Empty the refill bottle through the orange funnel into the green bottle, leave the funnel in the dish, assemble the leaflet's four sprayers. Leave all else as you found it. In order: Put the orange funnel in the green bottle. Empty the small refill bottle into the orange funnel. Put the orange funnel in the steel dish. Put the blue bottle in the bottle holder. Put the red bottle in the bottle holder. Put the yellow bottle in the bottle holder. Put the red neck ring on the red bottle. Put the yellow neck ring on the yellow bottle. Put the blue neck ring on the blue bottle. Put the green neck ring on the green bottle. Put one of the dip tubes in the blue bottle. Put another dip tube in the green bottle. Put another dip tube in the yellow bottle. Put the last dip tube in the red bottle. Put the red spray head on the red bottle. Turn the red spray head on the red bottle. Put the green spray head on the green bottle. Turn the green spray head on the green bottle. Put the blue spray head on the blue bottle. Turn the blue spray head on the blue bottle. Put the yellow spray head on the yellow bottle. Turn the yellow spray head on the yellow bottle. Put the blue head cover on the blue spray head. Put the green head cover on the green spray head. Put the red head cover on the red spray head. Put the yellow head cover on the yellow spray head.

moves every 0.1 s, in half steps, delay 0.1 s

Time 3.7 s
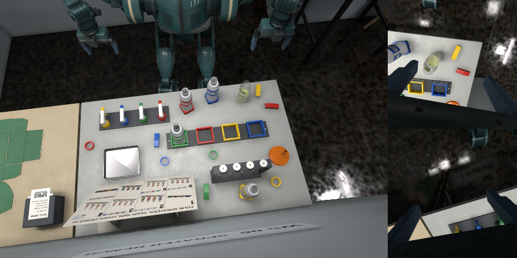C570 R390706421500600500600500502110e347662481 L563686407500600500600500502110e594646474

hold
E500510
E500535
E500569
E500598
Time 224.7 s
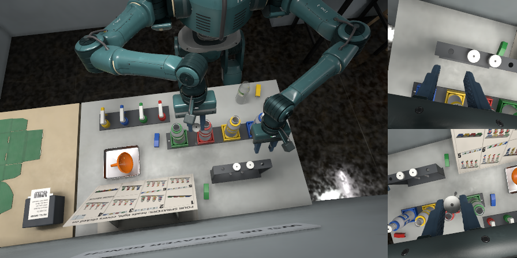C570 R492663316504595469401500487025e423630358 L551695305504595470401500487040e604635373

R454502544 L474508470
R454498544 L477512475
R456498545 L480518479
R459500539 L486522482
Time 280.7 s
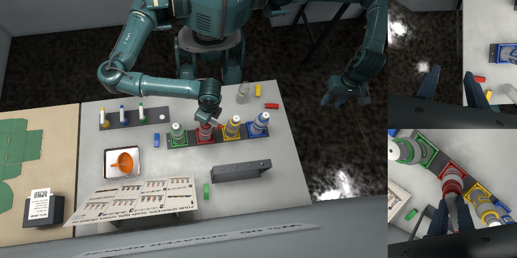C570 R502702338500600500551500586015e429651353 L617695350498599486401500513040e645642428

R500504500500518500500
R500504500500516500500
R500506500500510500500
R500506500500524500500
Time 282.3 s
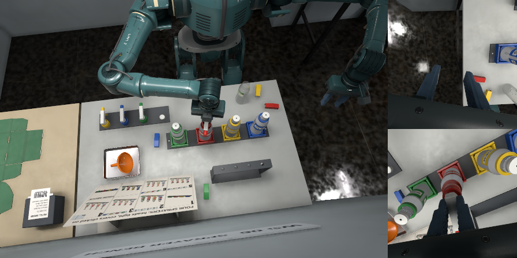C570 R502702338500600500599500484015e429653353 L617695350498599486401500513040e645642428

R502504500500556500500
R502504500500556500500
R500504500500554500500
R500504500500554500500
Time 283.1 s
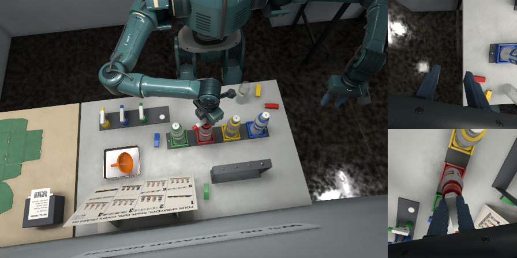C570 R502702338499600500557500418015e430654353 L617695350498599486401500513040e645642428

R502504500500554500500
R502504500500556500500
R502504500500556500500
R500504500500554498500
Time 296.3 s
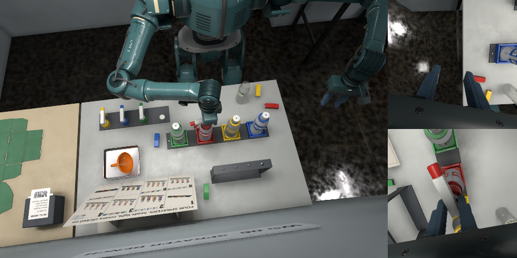C570 R502704338499600500487500599020e431665355 L617695350498599486401500513040e645642428

hold
R500500500500500500500
hold
hold
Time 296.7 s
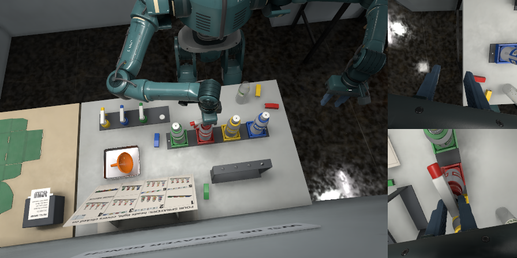C570 R502704338499600500488500599020e431665355 L617695350498599486401500513040e645642428

hold
R500500500500500500515
R500500500500500500510
hold
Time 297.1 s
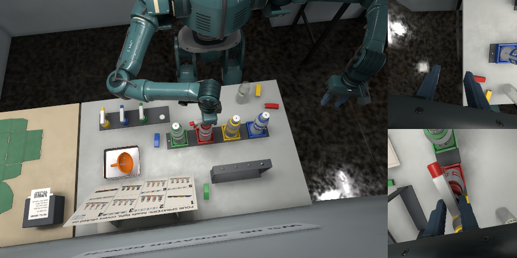C570 R502704338499600500488500599027e431665355 L617695350498599486401500513040e645642428

hold
R500498500
R500490498e498488498
R500482498500498500500
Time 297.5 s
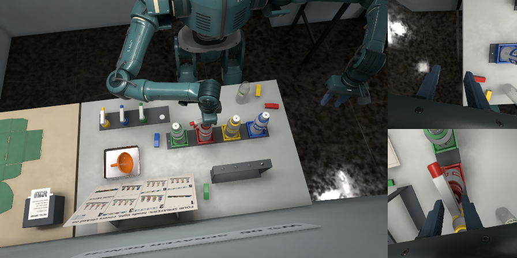C570 R502704338499600500488500599030e431665355 L617695350498599486401500513040e645642428

R500480498e497474496
R500484500500484500500
R500492500500448500500
R500498500502414498500e494476497
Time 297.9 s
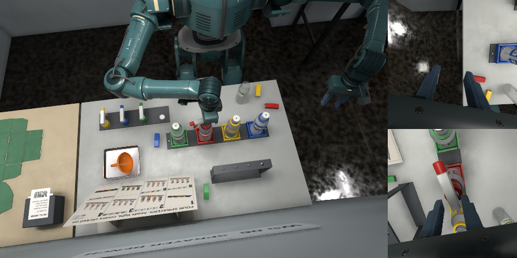C570 R502700337499600500478500598030e431661354 L617695350498599486401500513040e645642428

R500500500502402498500e492466497
R500498500500400500500
R500498500498398500500
R500500500500398500500
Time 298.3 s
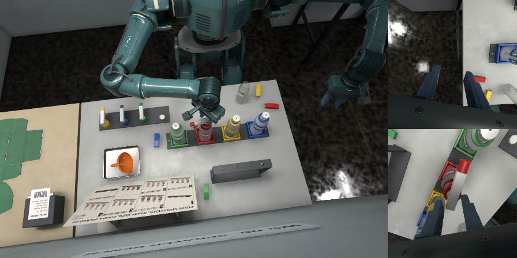C570 R503700338500600500420499560030e430656353 L617695350498599486401500513040e645643428

R500500500500400500500
R500500500500400500500
R500500500500400498500
R500500500500398498500
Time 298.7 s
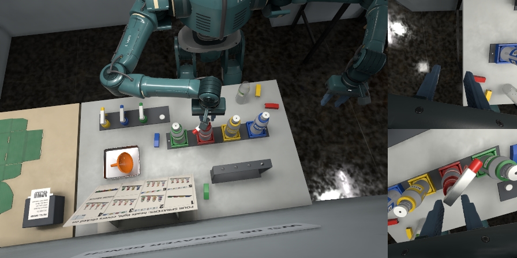C570 R503700338500600500401500490030e430655353 L617695350498599486401500513040e645643428

R500500502500398500500
R500500500500400500500
R500502500500400500500
R500502500500400500500
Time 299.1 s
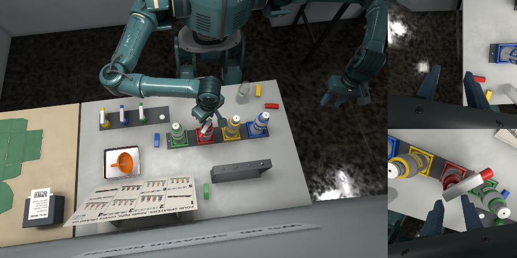C570 R503700338500600500433500426030e430655353 L617695350498599486401500513040e645643428

R500500500500398500500
R500500500500398500500
R500500500500400500500
R500502500500414500500
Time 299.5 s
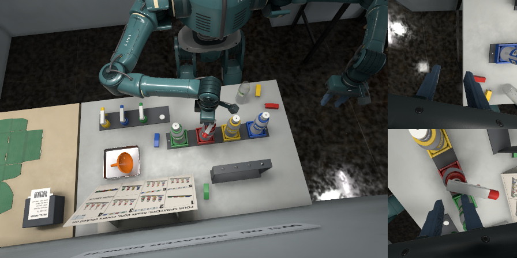C570 R502700338500600500501500400030e430655353 L617695350498599486401500513040e645643428

R502506500502452500500
R502510500
R500512500500498500500
R500512500
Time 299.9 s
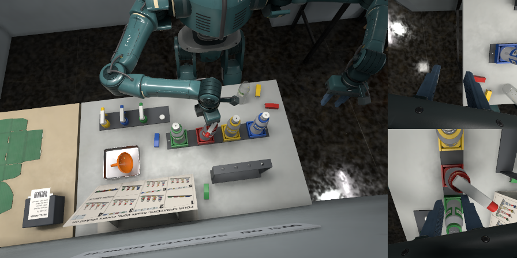C570 R503701338499600501531501405030e430655353 L617695350498599486401500513040e645643428

R500512500
R500510500
hold
R498502500
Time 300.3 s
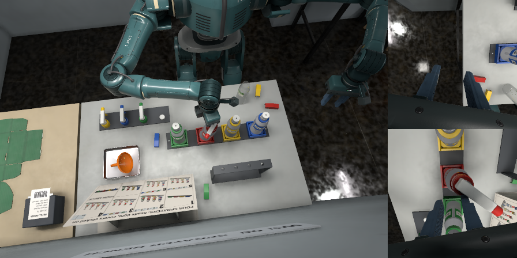C570 R502703338499600500531501405030e430656353 L617695350498599486401500513040e645643428

hold
hold
hold
hold
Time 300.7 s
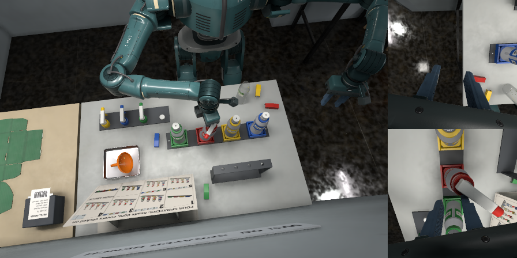C570 R502704338499600500531501405030e430656354 L617695350498599486401500513040e645643428

hold
R498500502
R493500505
R493500507
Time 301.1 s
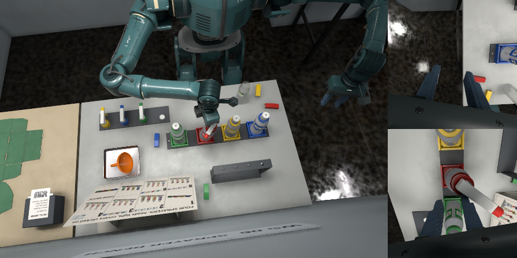C570 R502704338499600500531500405030e429656354 L617695350498599486401500513040e645643428

R493500505
R493500505
R491500505
R491500505
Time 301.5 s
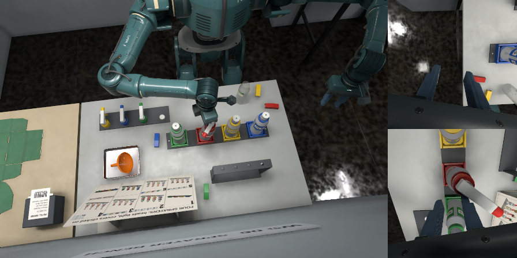C570 R500704340500600500531500405030e428656354 L617695350498599486401500513040e645643428

R491500505e492492503
R493500505
R494498503
R494500503
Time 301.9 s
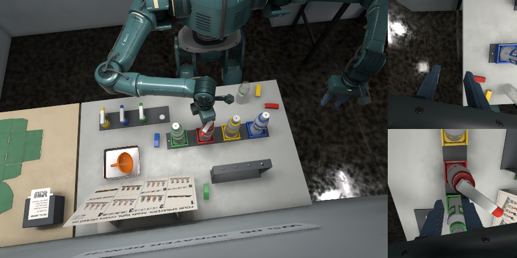C570 R499703341500600500531500405030e426655355 L617695350498599486401500513040e645642428

R496500503
R496500503
R496500503
R496500503
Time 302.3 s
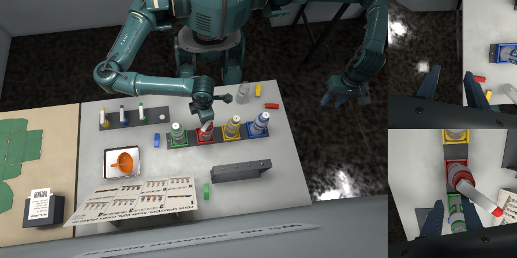C570 R498703341500600500531500405030e425655355 L617695350498599486401500513040e645642428

R498502504
R498502504
R496500503
R496500503
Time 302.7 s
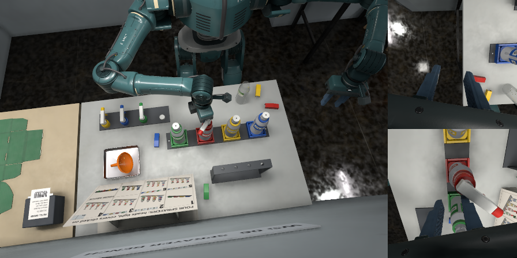C570 R497704342500600500531500405030e424655356 L617695350498599486401500513040e645642428

R496500503
R496500503
R496500503
R496498503
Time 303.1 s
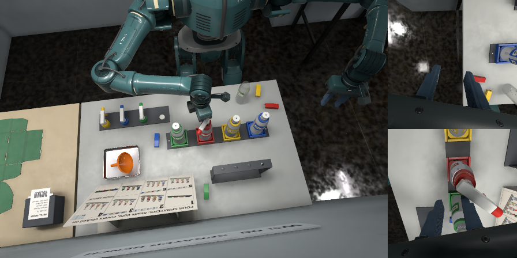C570 R496704343500600500531500405030e423655356 L617695350498599486401500513040e645642428

R496498503
R496500503
R496500501
R496500501
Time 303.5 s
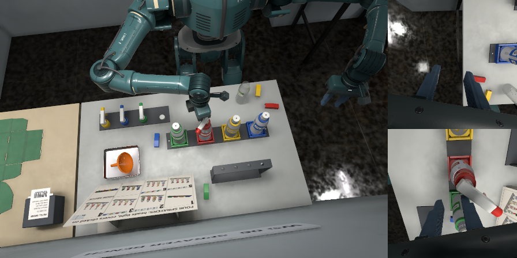C570 R495704344500600500531500405030e422655357 L617695350498599486401500513040e645642428

R496500503
R496500503
R496502501
hold
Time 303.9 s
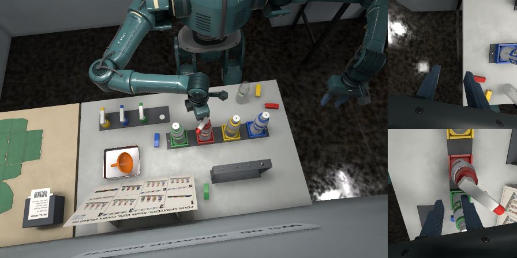C570 R494704344500600500531500405030e421655357 L617695350498599486401500513040e645642428

hold
hold
R500496500
R500492500
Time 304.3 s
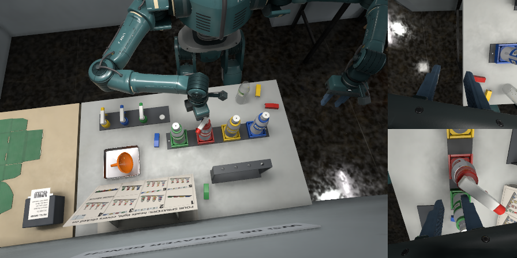C570 R494704344499600500531501405030e421655357 L617695350498599486401500513040e645642428

R502486500
R502480500
R500474500
R500474500500498500500
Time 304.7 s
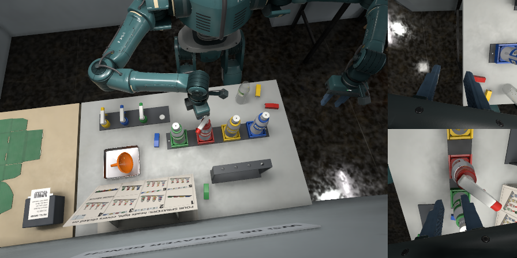C570 R494700344500600500531500405030e421654357 L617695350498599486401500513040e645642428

R502476498500494500500
R504480497500488500504
R507488493500480500500
R511494491500474500500
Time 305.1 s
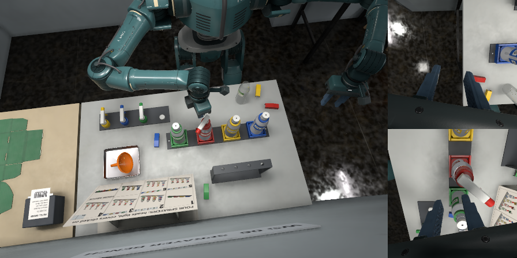C570 R495695344500600500537500407034e422652357 L617695350498599486401500513040e645642428

R511496491500470500497
R513498492500468500500
R513500492500466498500
R513500490500466498500
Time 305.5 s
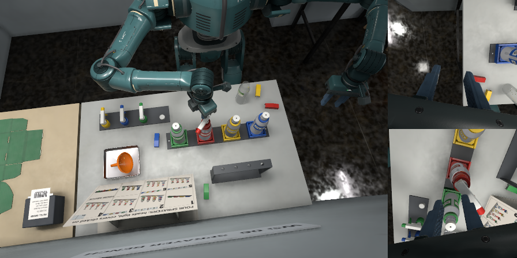C570 R497695342500600500557500418031e424651355 L617695350498599486401500513040e645642428

R511500491500468500500
R511500491500468500500
R511500491500468500504
R511500493500470500500
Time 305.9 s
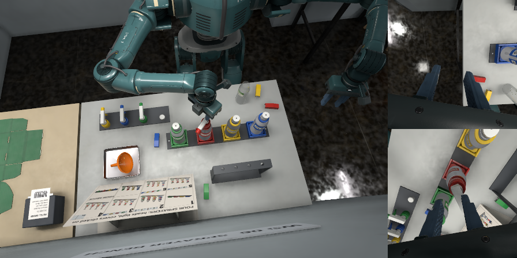C570 R500695340500600501575500434032e427651354 L617695350498599486401500513040e645642428

R509504495500478500497
R507510495500484500500
R502512496
R500510498500496500500
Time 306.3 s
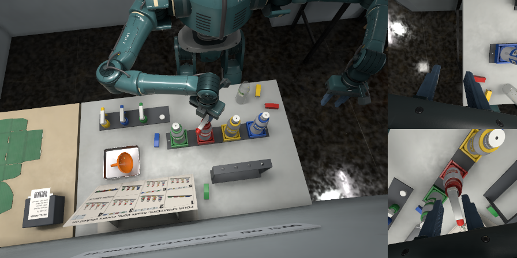C570 R501696338500600501584500446032e429652354 L617695350498599486401500513040e645642428

R500508500
R500506500
hold
hold
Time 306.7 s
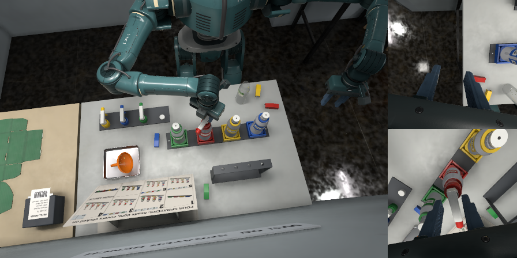C570 R501698338500600501585500447032e429653354 L617695350498599486401500513040e645642428

hold
R500502500
hold
R500506498
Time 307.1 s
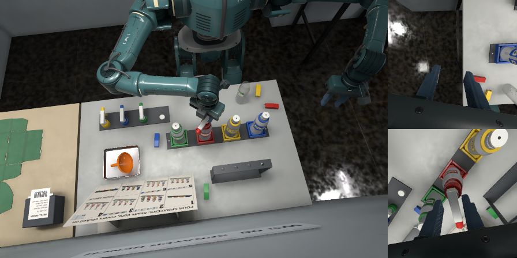C570 R501698338500600501585500447032e429653354 L617695350498599486401500513040e645642428

R502508498
R502508500
R500508500498502500500
R500508500498502500503
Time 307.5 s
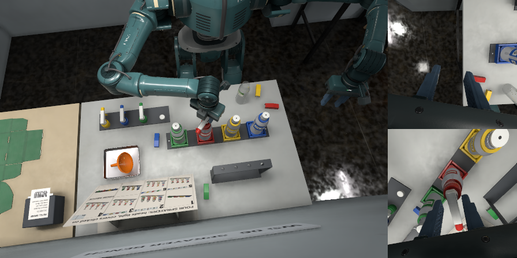C570 R502699338500600501585500447032e429653354 L617695350498599486401500513040e645642428

R500510500500500500500
R500510500500500500494
R500508500500500500500
R500508500
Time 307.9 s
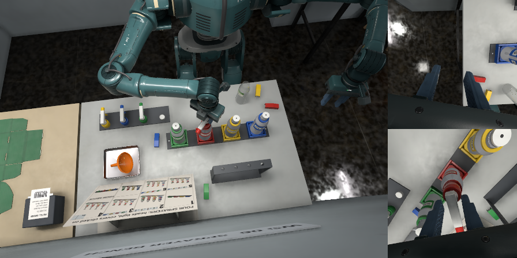C570 R502701338500600500584500446029e429654354 L617695350498599486401500513040e645642428

R502508500
R502508500
R500506500
hold
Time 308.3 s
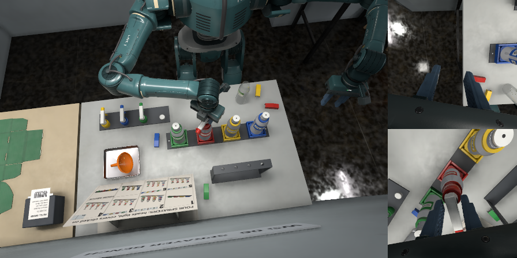C570 R502703338500600500584500446029e429655354 L617695350498599486401500513040e645642428

hold
hold
R500500500500500500471
hold
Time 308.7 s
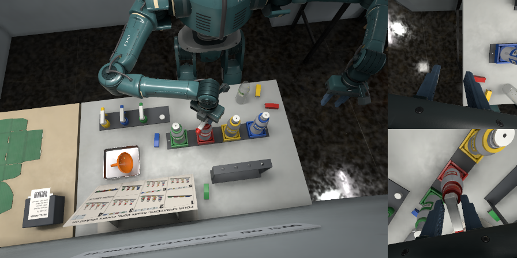C570 R502703338500600500584500446029e429655354 L617695350498599486401500513040e645642428

hold
hold
hold
hold
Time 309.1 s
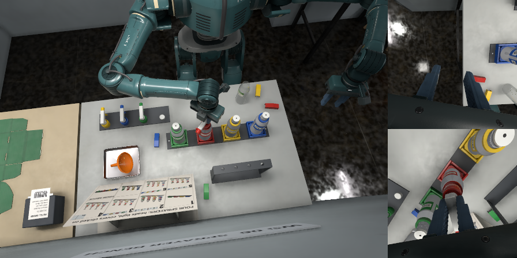C570 R502703338500600500584500446015e429655354 L617695350498599486401500513040e645642428

hold
hold
R500500500500504500500
R500502500500514500500
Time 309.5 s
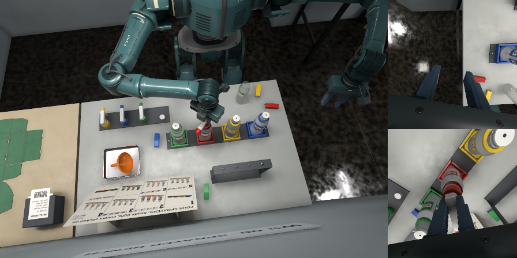C570 R502703338500600500584500446015e429655354 L617695350498599486401500513040e645642428

R500504500500516500500
R500506500
R500506500500512500500
R500504500500528500500
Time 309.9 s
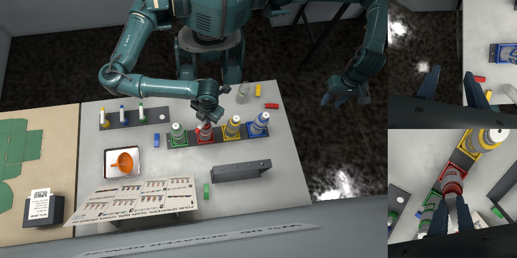C570 R502703338500600500580500439015e429656354 L617695350498599486401500513040e645642428

R500504500500540500500
R500504500500546500500
R500504500500546500500
R500504500500546500500
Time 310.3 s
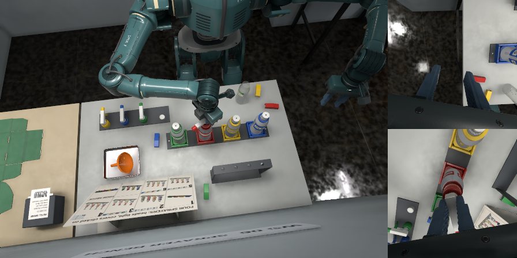C570 R502703338500600500559500419015e429656354 L617695350498599486401500513040e645642428

R500504500500546500500
R500502500500546500500
R500504500500546500500
R500504500500546500500
